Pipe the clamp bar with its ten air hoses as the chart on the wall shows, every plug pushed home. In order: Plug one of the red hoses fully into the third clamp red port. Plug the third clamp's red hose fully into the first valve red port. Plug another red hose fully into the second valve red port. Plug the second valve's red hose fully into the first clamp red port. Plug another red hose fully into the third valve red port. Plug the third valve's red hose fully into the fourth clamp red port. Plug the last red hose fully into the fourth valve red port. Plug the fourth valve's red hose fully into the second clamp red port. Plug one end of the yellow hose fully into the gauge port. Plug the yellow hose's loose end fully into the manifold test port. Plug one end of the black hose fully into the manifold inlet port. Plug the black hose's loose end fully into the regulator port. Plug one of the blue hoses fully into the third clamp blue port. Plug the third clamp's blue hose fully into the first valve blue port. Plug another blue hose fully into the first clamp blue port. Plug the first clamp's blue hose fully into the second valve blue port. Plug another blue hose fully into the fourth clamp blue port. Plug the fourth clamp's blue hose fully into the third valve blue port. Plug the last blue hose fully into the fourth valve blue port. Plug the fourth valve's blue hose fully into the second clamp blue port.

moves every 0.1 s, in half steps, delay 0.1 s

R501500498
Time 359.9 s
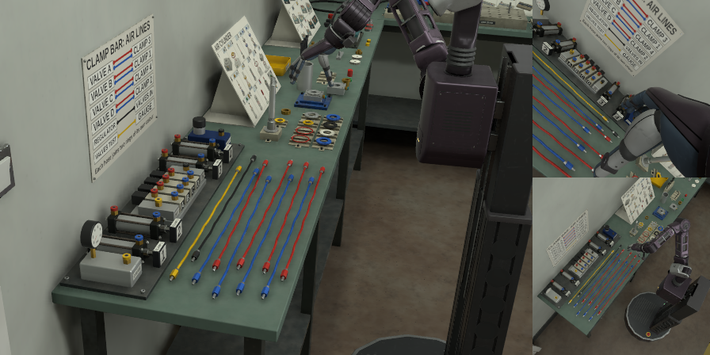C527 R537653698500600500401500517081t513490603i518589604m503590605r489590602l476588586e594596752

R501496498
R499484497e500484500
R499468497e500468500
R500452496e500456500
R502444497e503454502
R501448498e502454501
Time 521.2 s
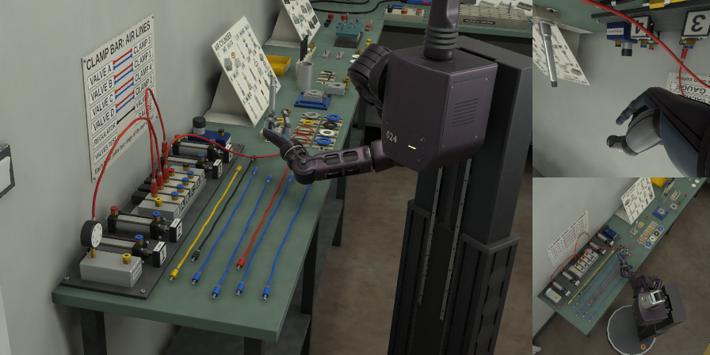C527 R517686720513436575410523536010t513524605i513556605m505536562r492534556l482533550e594688670

R497538547456514543500
R497536545457514542500
R494538545456516543500
R493536543456516543500
R493534540457518542500
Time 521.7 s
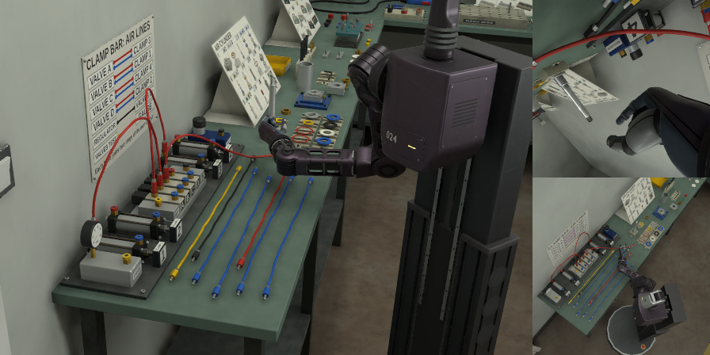C527 R517697733541479589410503543010t513524605i513556605m505536562r492534556l482533550e583694667

R492532537457518542500
R490530533456518539500e453504505
R486524531455518536500e450504503
R484518528453516535500e448504502
R482514522453514532500
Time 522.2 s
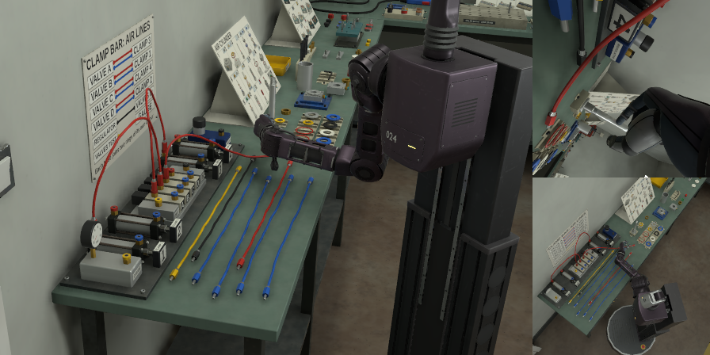C527 R515706743554529579419493558010t513524605i513556605m505536562r492534556l482533550e570695666

R479504516451510527500
R478498510453506521500e451490515
R482496503464502514500e456494507
R489502498477500507500e469498498
R495506497489498503500e484502495
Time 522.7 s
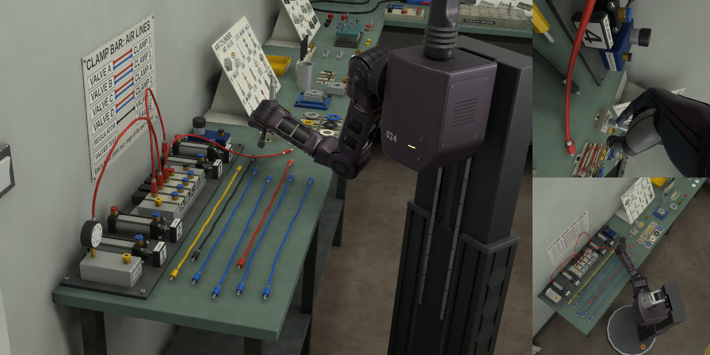C527 R510709745550565558424501564010t513524605i513556605m505536562r492534556l482533550e560694668

R499506497
R499506497
hold
hold
R501498498
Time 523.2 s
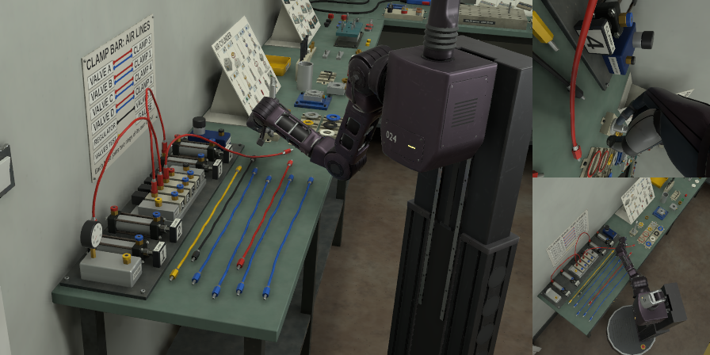C527 R510711745548567556423502564010t513524605i513556605m505536562r492534556l482533550e559695668

hold
R511506504500504500500
R528520516500508500500
R542532527500512500500
R547536530500512500500
R549536531500512500500
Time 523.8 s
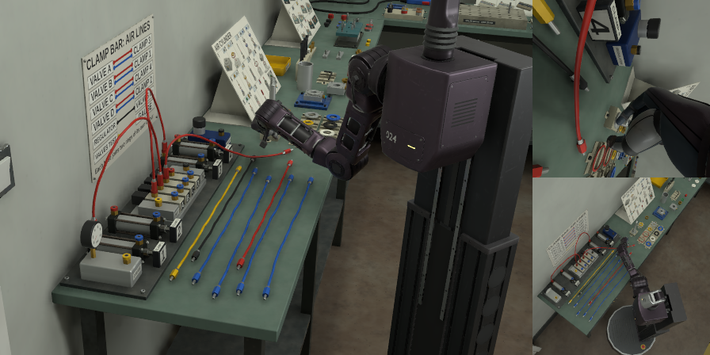C527 R516715749552567553427502568010t513524605i513556605m505536562r492534556l482533550e561694668

R547536530500512500500
R537528524500510500500
R519514511
hold
hold
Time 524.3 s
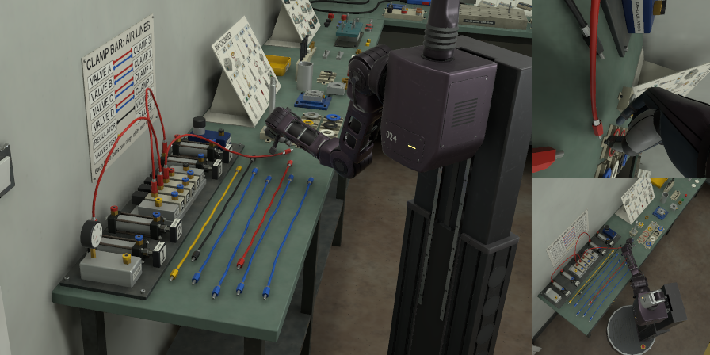C527 R525722755556567549432503574010t513524605i513556605m505536562r492534556l482533550e563694669

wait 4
R498498496
hold
hold
hold
R503514499502502501500
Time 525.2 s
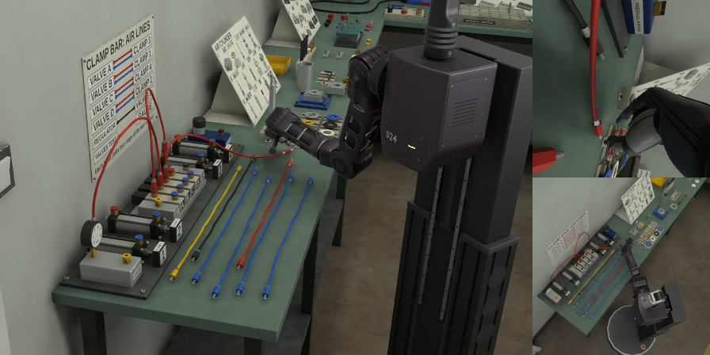C527 R524722755556567549432503573010t513524605i513556605m505536562r492534556l482533550e563694669

R503530499
R504534498
R502526497
R501518498
R499512497
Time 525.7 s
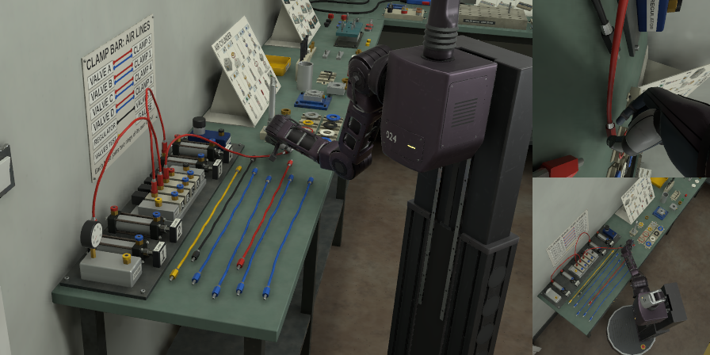C527 R525728755556567549433502574010t513524605i513556605m505536562r492534556l482533550e562695668

R499506497
hold
hold
R499504497498502499500t500499500
hold
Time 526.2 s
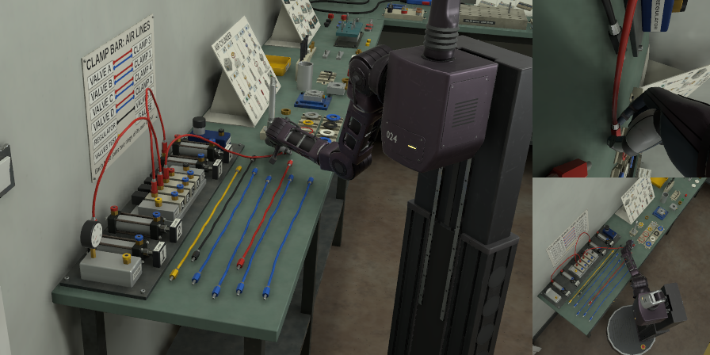C527 R525729755556567549433502574010t512524605i513555605m505536562r492534556l482533550e562694668

Rt500505500i500496500
hold
Ri500496500
Rt500505500i501494500
Rt500505500i501494500
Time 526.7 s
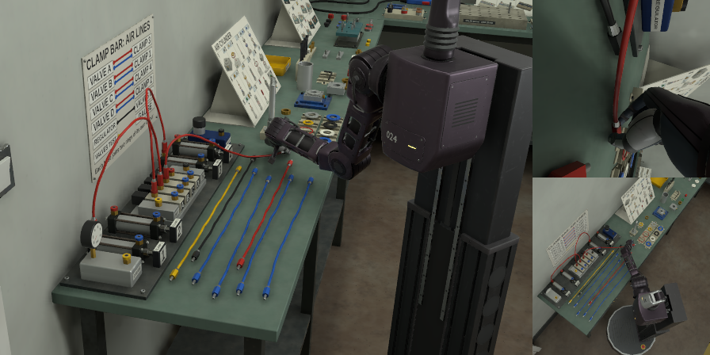C527 R524729755556567549433502575005t512528605i513554606m505536562r492534556l482533550e562694668

Rt501507498i502491498
R502504497t503522490i505477489m500500498r500500498l500500498
Rt505534479i508465478m500500497l501500498
Rt506537476i509462474r500500497
Ri509464476m500500497l501500498
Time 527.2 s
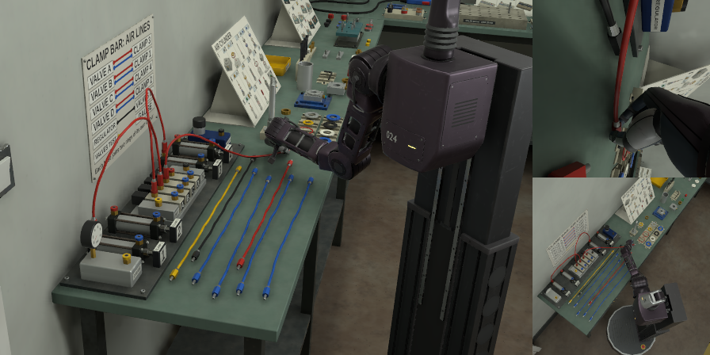C527 R524729755556567548433502575000t513531604i513551605m505537560r492534554l483533548e562694668

Rm500500497r500500498
Rr500500498l500500498
R502500497t505535478m500500497r500500498l500500498
R502494497
R501484498i509463475m500500497r499500498l500500498
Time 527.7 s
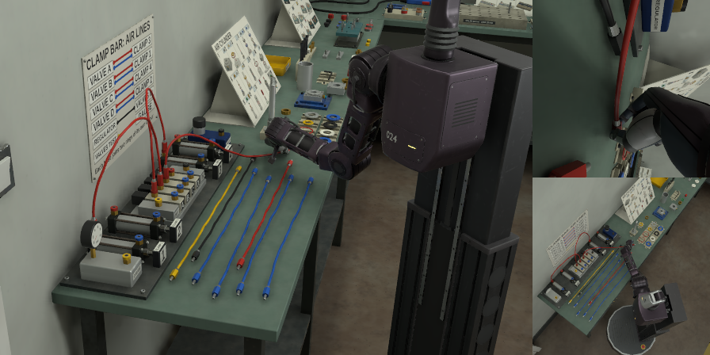C527 R525729755556567548434502575000t513532603i513551605m505537556r492534551l483533545e562695668

R501472498t505532481i508465479r499500498
R499472497t503526487i506471485m500500498r500500498l500501498
Rt501518493i504479491m500500498r500501498
Rt500516493i503481492m500501498
Rl500501499
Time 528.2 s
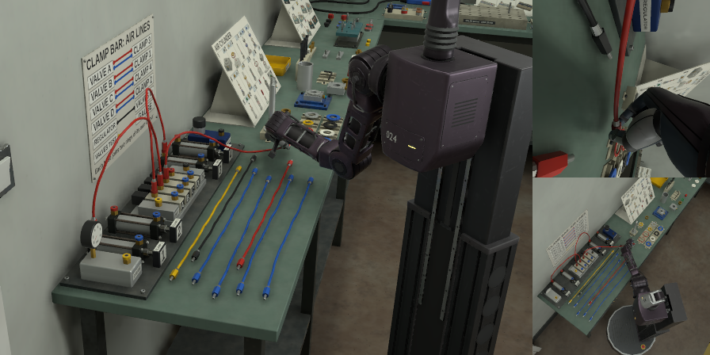C527 R525725755556567548434503575001t513531604i513551605m505537553r492535548l482534543e562694669

Rt501518493r500501499
Rl501498503
hold
hold
Ri503482493
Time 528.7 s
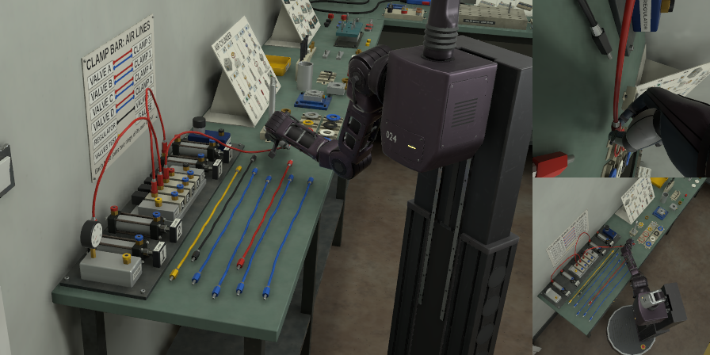C527 R525725755556567548434502575002t513530604i513551605m505538552r492535547l483532546e562694669

Rt501519492
hold
hold
hold
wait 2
R497486501503498511500
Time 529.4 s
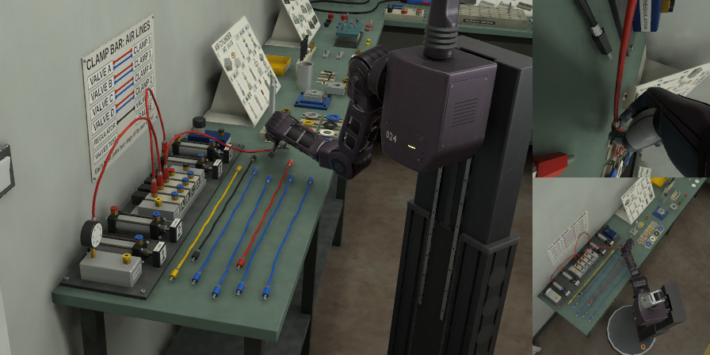C527 R525725755556567548434502575002t513530604i513551605m505538552r492535547l483532546e562694669

R492474505505496524500
R485466510506492541500
R475466515503488553500
R466462517500486558500
R461456514497486556500
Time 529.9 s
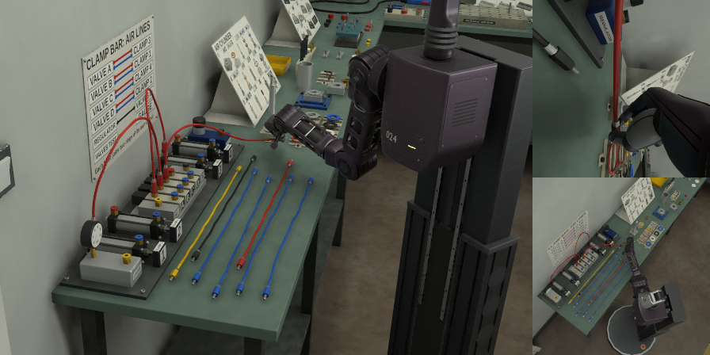C527 R519718759526581553432477569002t513530604i513551605m505538552r492535547l483532546e567694669

R454446507490486552500
R450438503483484548500
R444432497477486542500
R440428492469488540500
R434428486463490534500
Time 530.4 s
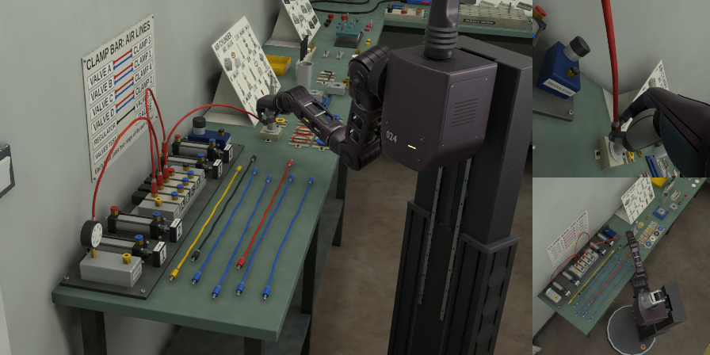C527 R504703759485591539438461568002t513530604i513551605m505538552r492535547l483532546e567690677

R430426481458494531500
R423432477454500526500
R419442475452504525500
R414454472452510522500
R411470473453516521500
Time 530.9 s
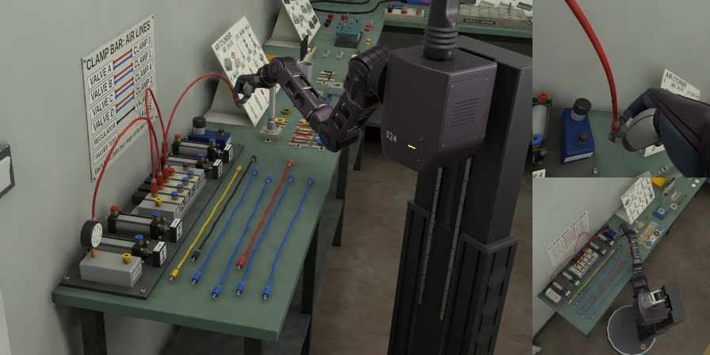C527 R484688753462593502446476581002t513530604i513551605m505538552r492535547l483532546e551681686

R408490475454520522500
R404510478459524522500
R406532482463528522500
R409546485470530524500
R420556490477528523500
